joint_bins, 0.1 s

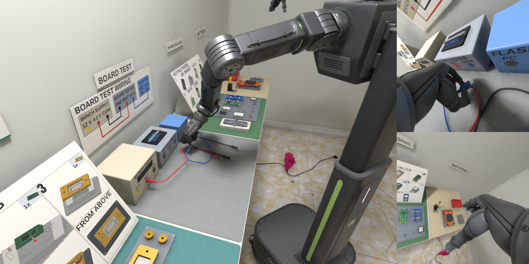R joints 122 33 -97 94 85 -81 62, 560 -97 518, 0 0 -100, 100 0 0, 81, tips 13 -10 103, 18 89 104, 3 89 105, -11 90 102, -24 88 86. L joints 44 82 -95 100 -144 67 -40, 312 544 43, 0 -1 -100, 3 -100 1, 3, tips 14 -28 90, 15 -49 92, 5 -38 53, -8 -35 48, -18 -34 43. Torso joints 877. Base. Camera -430 884 596, 76 -39 -52, -47 -89 -1

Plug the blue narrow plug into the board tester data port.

128 128 128 128 128 128 128 255 128 128 128 128 128 128 128 128 128 128 128 128 128 128 128 129 126 129 128 129 130 128 0 128 128 128 128 128 128 128 128 128 128 128 128 128 128 128 128 128 128 128
